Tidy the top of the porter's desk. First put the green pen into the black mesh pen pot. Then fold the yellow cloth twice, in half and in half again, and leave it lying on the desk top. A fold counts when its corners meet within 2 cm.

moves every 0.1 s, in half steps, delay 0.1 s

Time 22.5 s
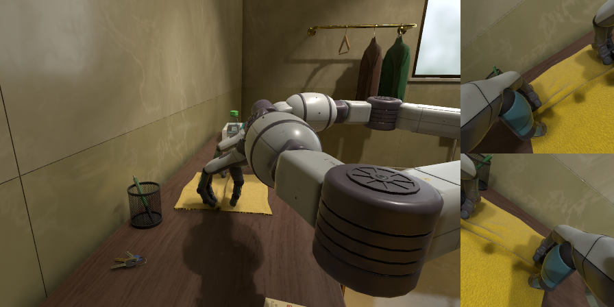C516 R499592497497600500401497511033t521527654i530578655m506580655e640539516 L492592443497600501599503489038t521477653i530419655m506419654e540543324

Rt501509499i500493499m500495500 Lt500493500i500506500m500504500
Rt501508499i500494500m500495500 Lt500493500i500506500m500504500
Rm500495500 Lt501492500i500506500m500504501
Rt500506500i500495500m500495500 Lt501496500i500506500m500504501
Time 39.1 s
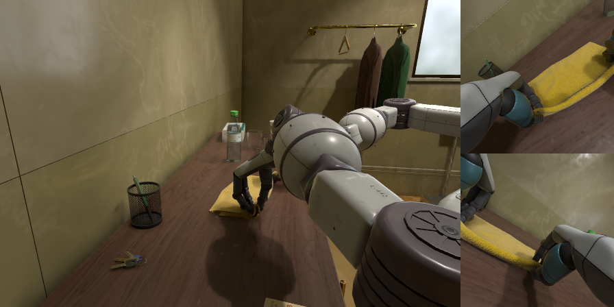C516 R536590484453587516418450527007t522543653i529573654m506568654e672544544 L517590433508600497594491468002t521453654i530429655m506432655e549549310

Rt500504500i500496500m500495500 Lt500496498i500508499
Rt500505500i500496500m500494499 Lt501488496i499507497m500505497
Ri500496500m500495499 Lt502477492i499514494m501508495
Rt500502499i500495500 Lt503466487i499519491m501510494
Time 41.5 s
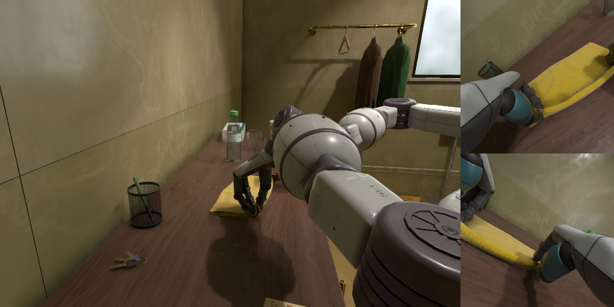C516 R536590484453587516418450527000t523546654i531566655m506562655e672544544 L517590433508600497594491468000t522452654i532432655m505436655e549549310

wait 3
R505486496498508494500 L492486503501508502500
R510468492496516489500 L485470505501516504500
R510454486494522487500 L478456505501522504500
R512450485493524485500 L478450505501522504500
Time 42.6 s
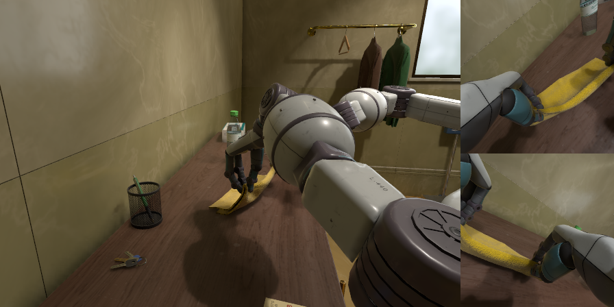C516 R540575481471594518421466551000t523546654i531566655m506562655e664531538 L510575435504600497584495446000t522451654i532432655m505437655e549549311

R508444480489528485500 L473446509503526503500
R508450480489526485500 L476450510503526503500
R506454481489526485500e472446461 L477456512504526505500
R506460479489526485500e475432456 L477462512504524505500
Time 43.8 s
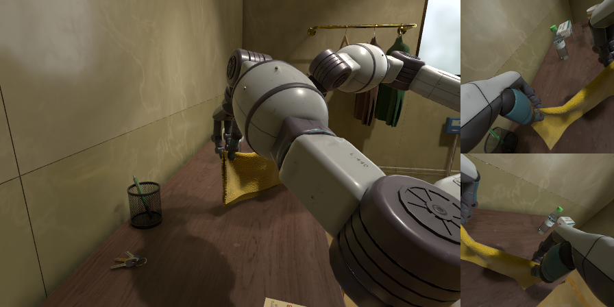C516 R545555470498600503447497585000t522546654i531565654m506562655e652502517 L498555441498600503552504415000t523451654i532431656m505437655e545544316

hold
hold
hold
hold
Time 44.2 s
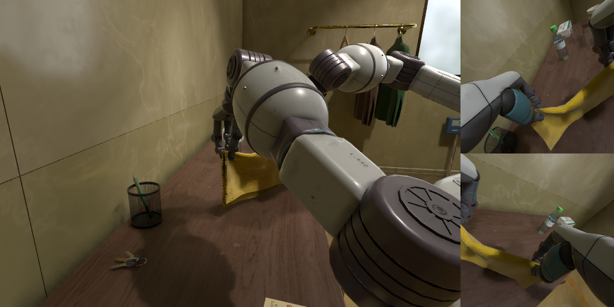C516 R545555470498600503447497585000t522546654i531565654m506562655e652502517 L498555441498600503553504415000t523451654i532431656m505437655e545545316

hold
hold
hold
hold
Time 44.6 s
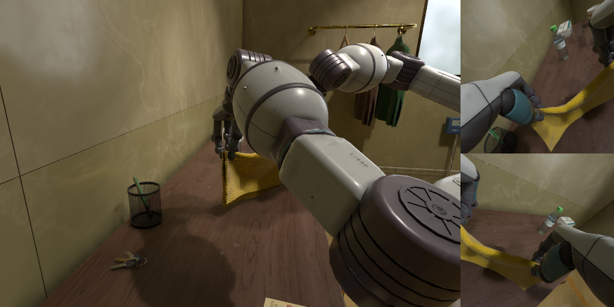C516 R545555470498600503447497585000t522546654i531565654m506562655e652502517 L498555441498600503553504415000t523451654i532431656m505437655e545545316

R492518515 L492518513
R483536531 L482536529
R473550545497502497500 L475550544495500497500
R469552552492500496500 L469552552492500496500
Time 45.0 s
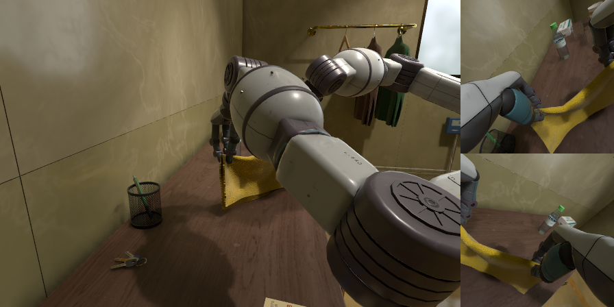C516 R543560474498600503447497585000t522546654i531565654m506562655e652504518 L496560445498600503553503415000t523451654i532431656m505437655e544544317

R466552556490500495500 L466552556490500495500
R466550558487500494500 L466550556489500493500e467478566
R466550556487500492500 L466550558487500492500e468478574
R465552560487500492500 L465552558487500492500e469480578
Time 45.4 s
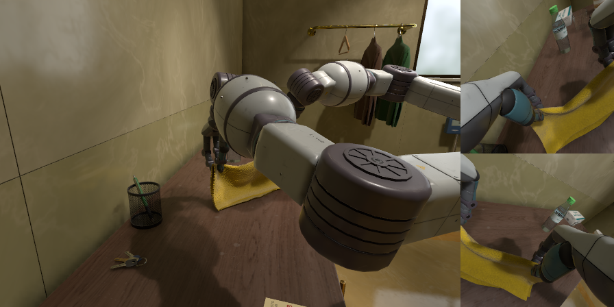C516 R535572487505600494448508585000t522546654i531565654m506562655e650515521 L489572458505600493552492415000t523451654i532432655m505437655e537538333

R465550560485500494500 L463550559487500494500e472478581
R467548559485500494500 L464550556487500494500e475482582
R468546557487500494500 L466544556487500494500e478488581
R467540553490500495500 L467540553490500495500e480494580
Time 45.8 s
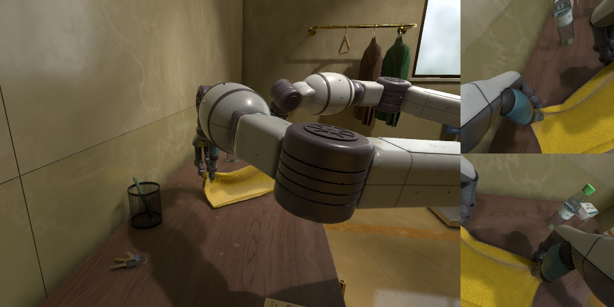C516 R529581497510598484448519584000t522545654i531565654m506562655e648523522 L482581468510598485552482416000t523451654i532432655m505437655e532534346

R470532548493500498500 L470534548492500496500
R474526542495500497500 L474524542495500497500
R480518534 L480516534496500499500
R485514526497500499500 L484512527
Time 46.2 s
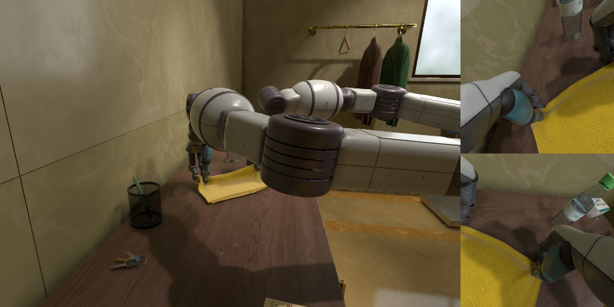C516 R523588507514597479449525582000t522545654i531565654m506562655e644529520 L476587478514597479551475418000t523451654i532432655m505437655e529533361

R492506513 L490510514498500501500
hold
R500498500
hold
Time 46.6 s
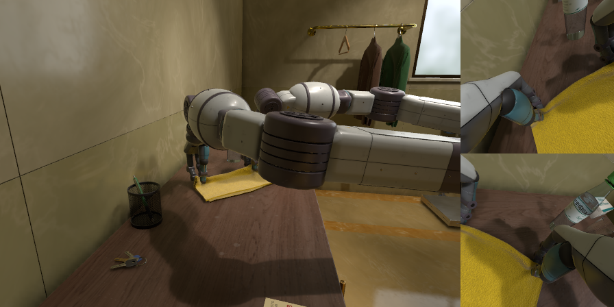C516 R521589509514596478449526582000t522545654i531565654m506562655e643531518 L474589480514597478551474418000t523451654i532432655m505437655e528532367

hold
L500500500
Rt503527489i498484493m500492495 L500500500t502471488i497519492m501507496
Rt501513495i498496497m500502498 Lt500487494i498507496m501498498
Rt500497499i499510500m500511499 Lt499505498i498493499m501487500
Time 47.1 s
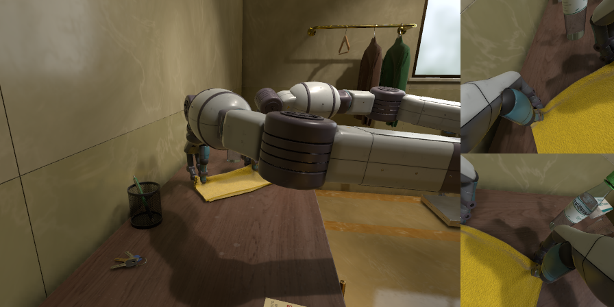C516 R521589509514597478449526582000t522545654i531565654m505562655e643531518 L475589480513597478551474418000t523451654i531431655m505437655e528532367

Rt500491500i499515501m501513500 Lt499512499i499489500
Rt500489500i500513500m501516500 Lt499514500i499490500m501485501
Ri500508500 Lt499510500m500492500
Rt500498500i500501500m500505501 Lt500503500i500499500m500496500
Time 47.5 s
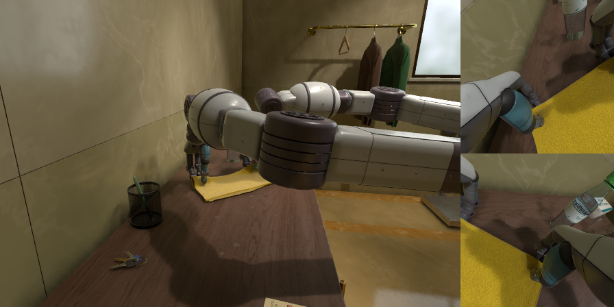C516 R521589509514597478449526582021t521537653i530579654m506578654e643531518 L475589480513597478551474418021t521463653i529421655m506422655e528532367

Rm499500500
R497484505t500497500i500503500m499502500 L497484505500498500500t500502500i500498500m500498500
R494454513i500503500m500503500 L490454516500496500500t500506500i500494500m500494500
R499424515 L489428518501488502500t500509500i500491500m500491500
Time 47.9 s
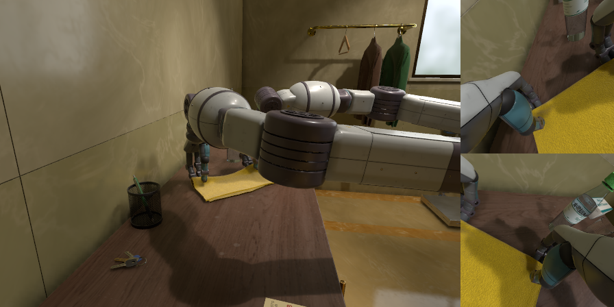C516 R521587510514597478449526582026t521535653i530581655m505581654e643531518 L474587481514597478552474418025t521465653i529419655m506419654e528532367

R512408511 L494418513502474506500t500511500i500489500m500490500
R537410503501492504500 L503426501501466508500t500511500i500489500m500489500
R565426498504482505500 L512438498501464508500e504482492
R586448499506472506500 L528458495500462506500m500496500e504486486
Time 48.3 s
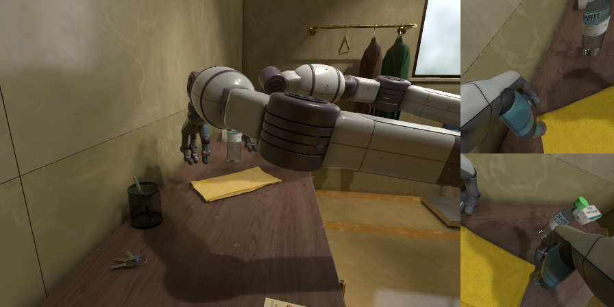C516 R527567511513597480444523579030t521533653i530583655m506583654e650520523 L474569483514597482570478432053t521478653i530405655m506405655e529525369

R595464500507468508500 L544478492500462506500e504490475
R599470499505466509500 L553488487500462506500
R602470496505464509500 L558492485502464506500
R602472496504464507500 L561494486502464506500
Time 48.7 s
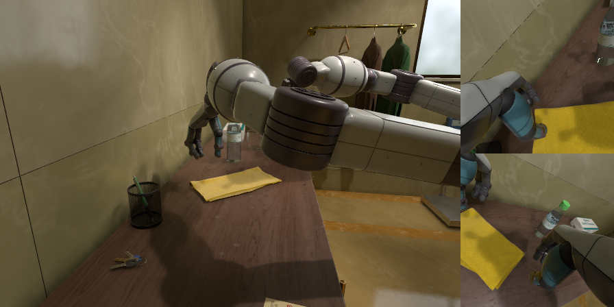C516 R547560512509599489425514564030t521533653i530583655m506583654e672516539 L484566481513598488587483454056t521480653i530404655m506404655e530523363

R601472498504464507500 L559494487500462506500
R599474499504464507500 L557494487500462506500
R599474499505464509500 L559494487499462504500
R592476497504468507500 L559494487499464504500
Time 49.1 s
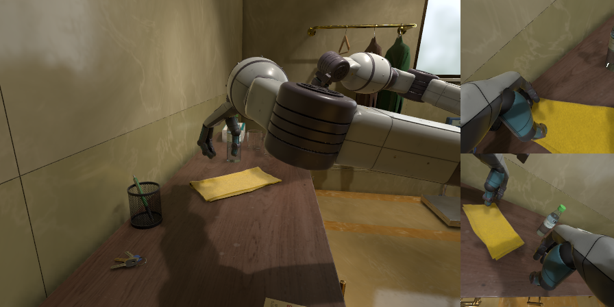C516 R565555512505600496412507546030t521533653i530583655m506583654e689516548 L495565479511599493596488476056t521480653i530404655m506404655e531521361

R582478498504472505500 L561494486499464504500e500494513
R565484498501476504500 L559494487499462504500
R550488498501482504500 L557496487497462505500
R532492500501488502500 L558494489497462505500
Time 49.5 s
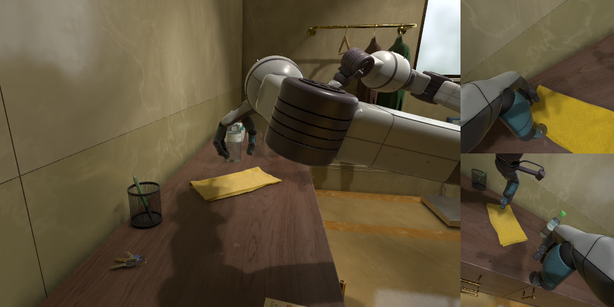C516 R582550512500600500404500528030t521533653i530583655m506583654e710519555 L508563475507600497600493507056t521480653i530404655m506404655e531519363

R515498499 L561496488497462505500e508456525
L559496489499464504500e514440523
L557494487499464504500e516440528
R500500500 L555494488499466503500e516446528
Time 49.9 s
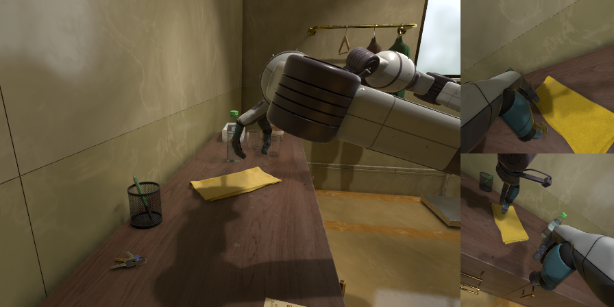C516 R584549512500600500403500525030t521533653i530583655m506583654e712519556 L521562473503600500594498533056t521480653i530404655m506404655e534509367

L549494490499470503500e516450528
L539496491499474503500e516454524
L530496494498480501500e513464521
L520498496497488499500e509476516
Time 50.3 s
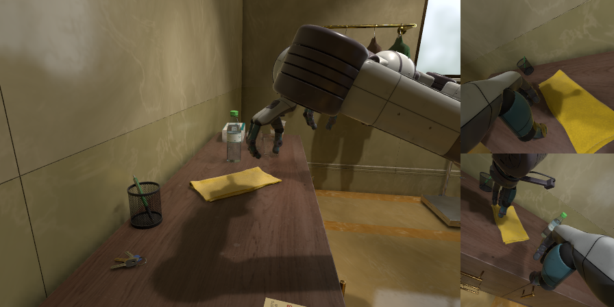C516 R584549512500600500403500525030t521533653i530583655m506583654e712519556 L528561471500600501587500549056t521480653i530404655m506404655e536502370

hold
L502502499
hold
hold
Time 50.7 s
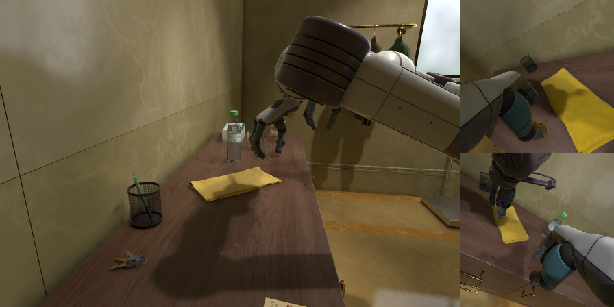C516 R584549512500600500403500525030t521533653i530583655m506583654e712519556 L530561471500600500585500552056t521480653i530404655m506404655e537499372

L483514512500498500500e508480512
L463530523e515466527
L449542530498496501500e514468535
L441550532499496503500e504490539
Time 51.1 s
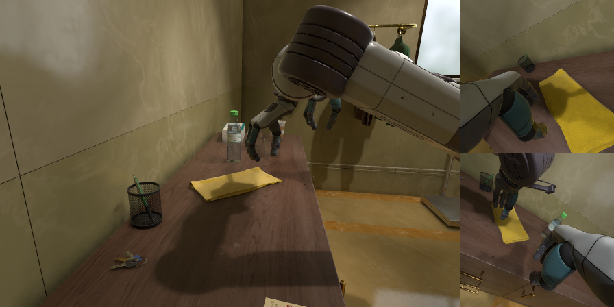C516 R584549512500600500403500525030t521533653i530583655m506583654e712519556 L525565474500600500585500553056t521480653i530404655m506404655e539495375

L436552536e495510542
L435552534501498502500
L441550532501496502500
L450550527
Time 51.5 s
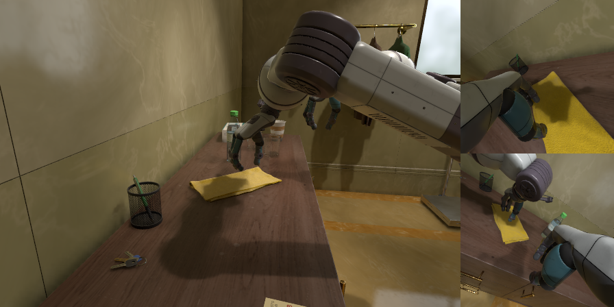C516 R584549512500600500403500525030t521533653i530583655m506583654e712519556 L512575481500600498583501555056t521480653i530404655m506404655e538496383

L465550520
L477550512501498502500
L489544506
L496536501
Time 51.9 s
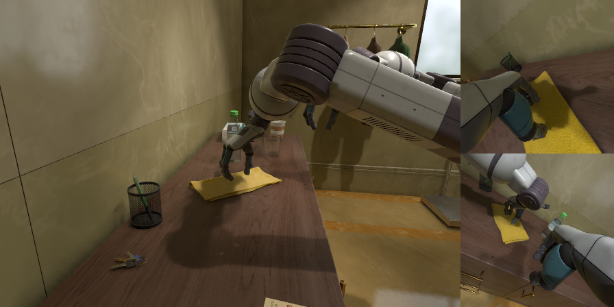C516 R584549512500600500403500525030t521533653i530583655m506583654e712519556 L505586485499600498582502557056t521480653i530404655m506404655e537500390

L500520500
hold
hold
L500506500
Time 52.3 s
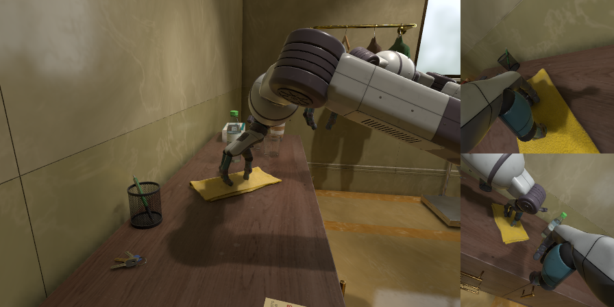C516 R584549512500600500403500525030t521533653i530583655m506583654e712519556 L505589485499600498582502557056t521480653i530404655m506404655e536501392

L500514500
L500516500
L502514499
Lt500496500i500504500m500503500
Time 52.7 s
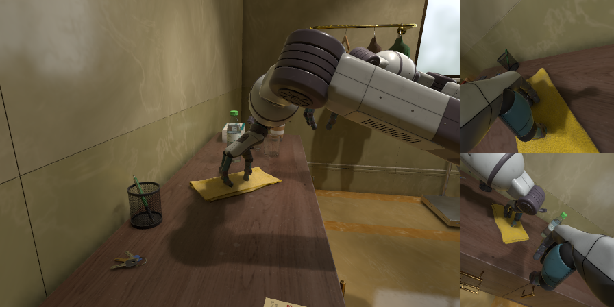C516 R584549512500600500403500525030t521533653i530583655m506583654e712519556 L505590485498600499582502557056t521480653i529404655m506404654e536502392

L500514500t500494500i500505500m500505500
hold
Li500506500m500505500
Lt500496500i500506500m500505500
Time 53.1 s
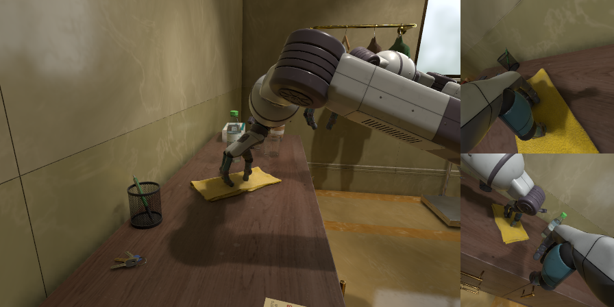C516 R584549512500600500403500525030t521533653i530583655m506583654e712519556 L505590485498600499582503557050t521477653i529407655m506407654e536502392

Li500506500
Lt500496500i500506499m500504500
Lt501496500i500506499m500504500
Lt501495500i500506500m500504500
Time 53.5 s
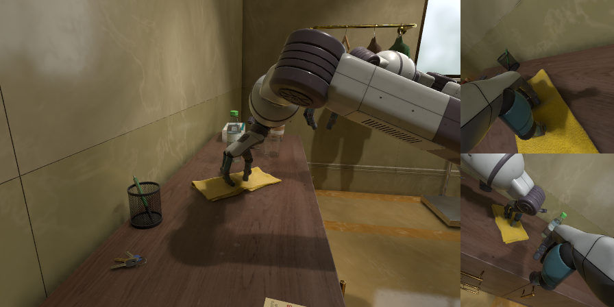C516 R584549512500600500403500525030t521533653i530583655m506583654e712519556 L505590485498600499582502557044t521476653i529412655m506412654e536502392

Lm500504500
Lt500495500i501504500m500504500
Lt500494500i501506500m500504501
Li500506500m500504501
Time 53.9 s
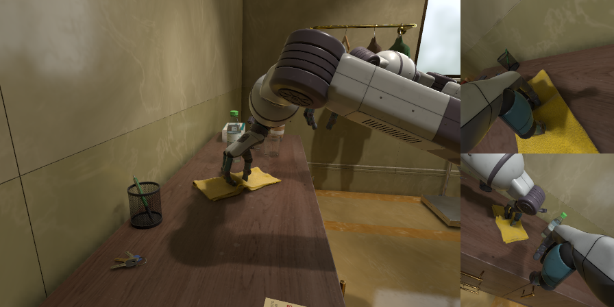C516 R584549511500600500403500525030t521533653i530583655m506583654e712519556 L505590485498600499582502557037t521473653i530416655m506416654e536502392

Lt500494500i500506500m500504500
Lt500494500i500507500m500505500
Lt501494500i500507500m500505500
Lt501493499i500507499m500505500
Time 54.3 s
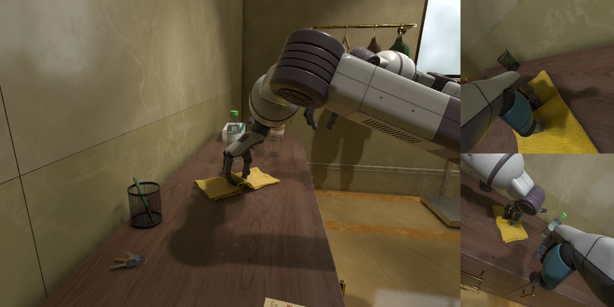C516 R584549511500600500403500525030t521533653i530583655m506583654e712519556 L505590485498600499582502557027t521469654i530422655m506421654e536502392

Lt501493499i500508499m500505500
Lt500493499i500507499m500505500
Lt500495500m500504500
Lt500495500i500501500m500504500
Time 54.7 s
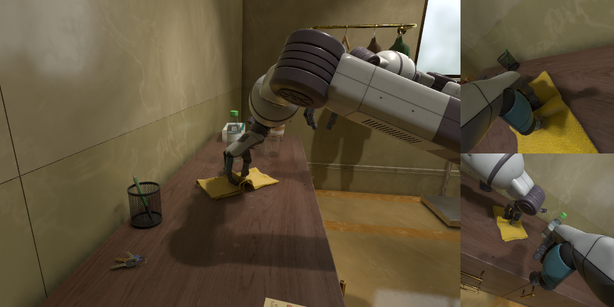C516 R584549512500600500403500525030t521533653i530583655m506583654e712519556 L505590485498600499582502557014t521463653i530429655m506428654e536502392

Lt500495500i500499500m500504500
Lt500499500m500504500
Lm500505500
Lm500505500
Lm500505500
Lt501492498i500503499m500501499
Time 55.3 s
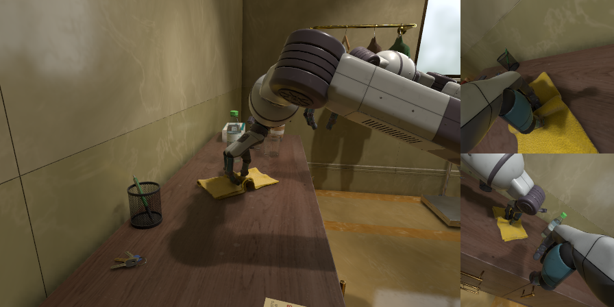C516 R584549511500600500403500525030t521533653i530583655m506583654e712519556 L505590485498600499582502557011t521463654i530429654m506434655e536502392

Lt502481495i500510497m500504497
Lt503471491i500516494m500507496
Lt503471490i499517493m500509496
hold
Lt503473490
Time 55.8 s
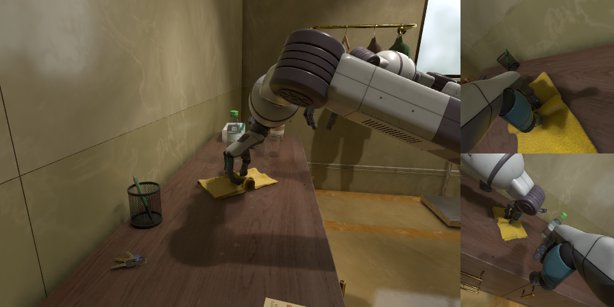C516 R584549512500600500403500525030t521533653i530583655m506583654e712519556 L505590485498600499582502557004t521457653i529432654m505434654e536502392

L499514498m501509496
Lt504473490i500517493
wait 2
L499486498m501510496
L500458500e504488488
L504430505t504472490e509478489
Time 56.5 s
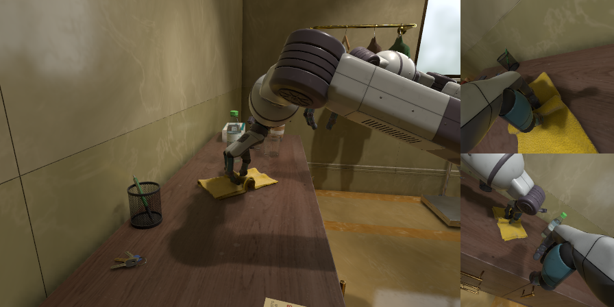C516 R584549512500600500403500525030t521533653i530583655m506583654e712519556 L505589485499600499582502557004t521457653i529432654m506434654e536501391

L511416509e513468496
L525412519e517462507
L535422529i500518493
L542434537
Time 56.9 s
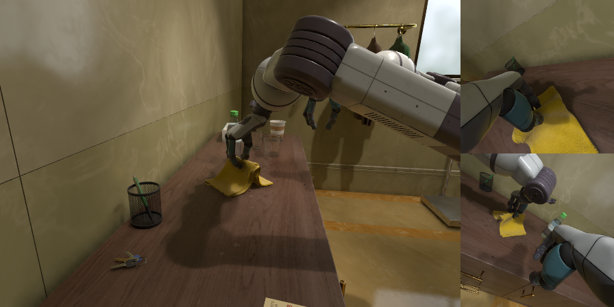C516 R584549512500600500403500525030t521533653i530583655m506583654e712519556 L508573487499600499582502557004t521457653i529432654m506434655e539496390

L544442538m500511495
L543448534t504471489
L537454528500500500500i501518492
L530464522
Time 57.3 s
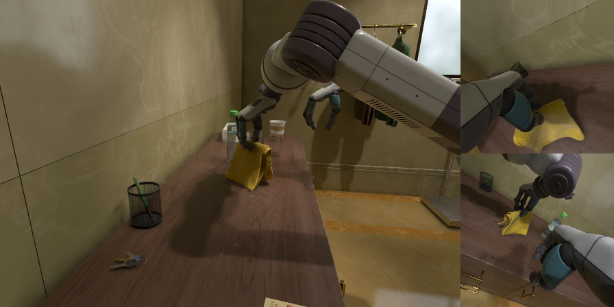C516 R584549512500600500403500525030t521533653i530583655m506583654e712519556 L517560494499600499582502557003t521457653i528432654m505434655e543488397

L523474518
L512486511
hold
hold
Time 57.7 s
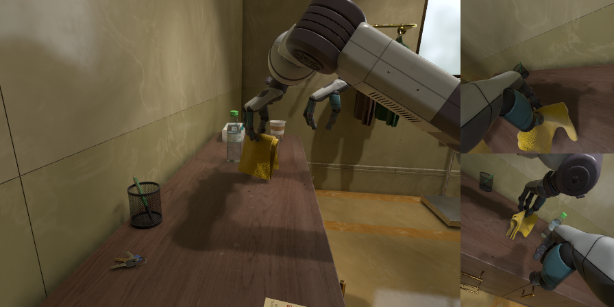C516 R584549512500600500403500525030t521533653i530583655m506583654e712519556 L522554498498600499582502557003t521457653i530432654m505435655e546485400

hold
hold
hold
hold
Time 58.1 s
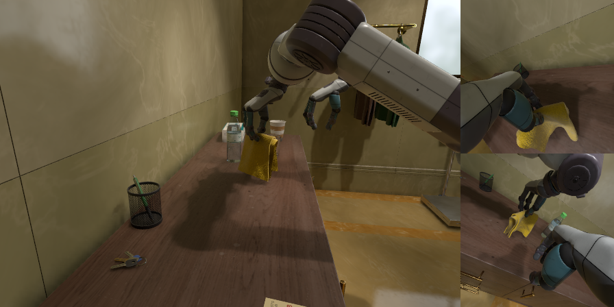C516 R584549512500600500403500525030t521533653i530583655m506583654e712519556 L522554498499600499582502557003t521457653i530433654m505435655e546485400

hold
hold
hold
hold
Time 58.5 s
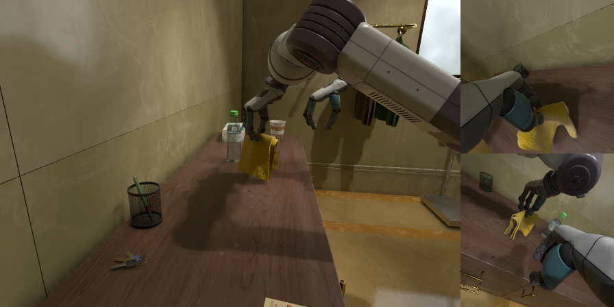C516 R584549512500600500403500525030t521533653i530583655m506583654e712519556 L522554498499600499582502557003t521457653i530433654m505435655e546485400

hold
hold
hold
hold
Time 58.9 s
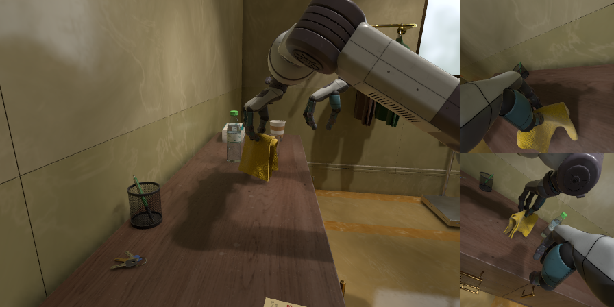C516 R584549512500600500403500525030t521533653i530583655m506583654e712519556 L522554498499600499582502557003t521457653i530433654m505435655e546485400

hold
hold
hold
hold
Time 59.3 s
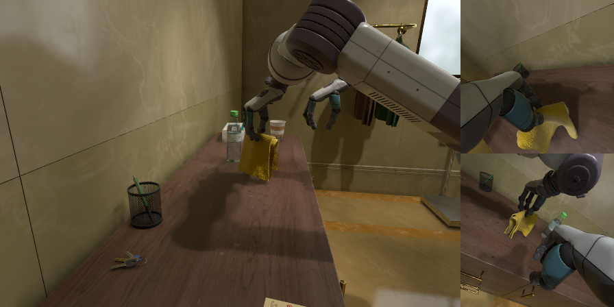C516 R584549512500600500403500525030t521533653i530583655m506583654e712519556 L522554498499600499582502557003t521457653i530433654m505435655e546485400

hold
hold
hold
hold
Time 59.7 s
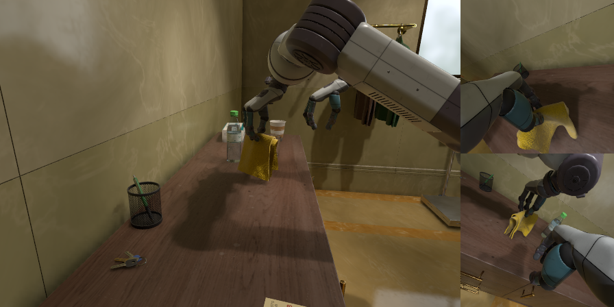C516 R584549512500600500403500525030t521533653i530583655m506583654e712519556 L522554498499600499582502557003t521457653i530433654m505435655e546485400

hold
hold
hold
hold
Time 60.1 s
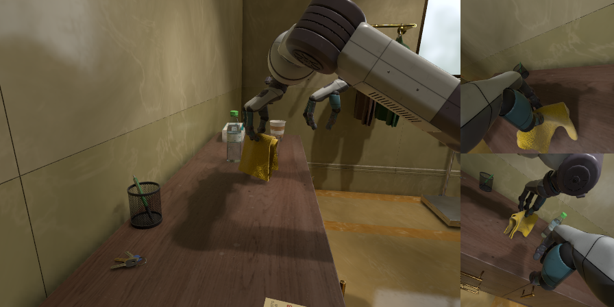C516 R584549512500600500403500525030t521533653i530583655m506583654e712519556 L522554498499600499582502557003t521457653i530433654m505435655e546485400

hold
hold
hold
hold
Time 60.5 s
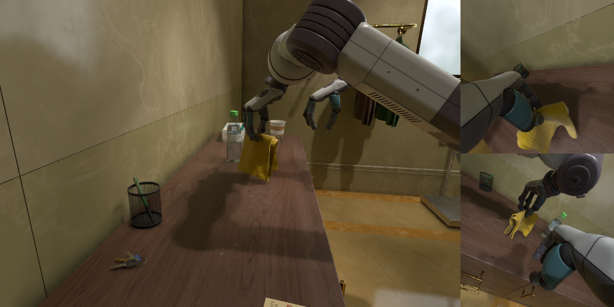C516 R584549512500600500403500525030t521533653i530583655m506583654e712519556 L522554498499600499582502557003t521457653i530433654m505435655e546485400

hold
hold
hold
L497502499
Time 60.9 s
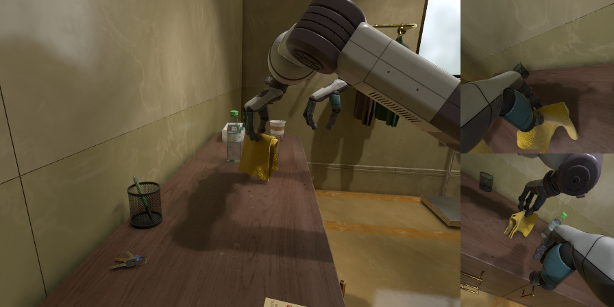C516 R584549512500600500403500525030t521533653i530583655m506583654e712519556 L522554498499600499582502557003t521457653i530433654m505435655e546485400

L489516491503500497500
L477532482504500494500e479528473
L464544474507500489500
L457550472510500486500
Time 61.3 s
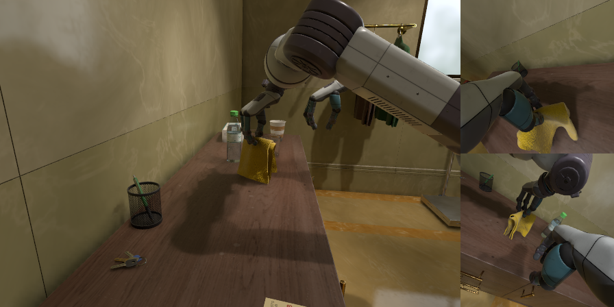C516 R584549512500600500403500525030t521533653i530583655m506583654e712519556 L518560495503600502582497557003t521457653i530433654m505435654e542490395

L453550467511500484500
L451548466513500481500
L448546465515500480500
L448548465515500480500
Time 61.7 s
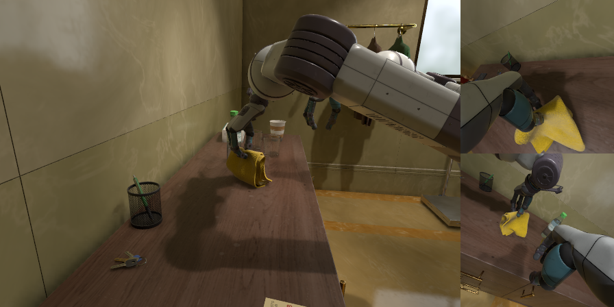C516 R584549512500600500403500525030t521533653i530583655m506583654e712519556 L509569489514599509581483556003t522457653i530433654m505435654e538496387

L448548465515500480500
L449546466515500482500
L448542465515500482500e485548448
L448540463513500481500e486552452
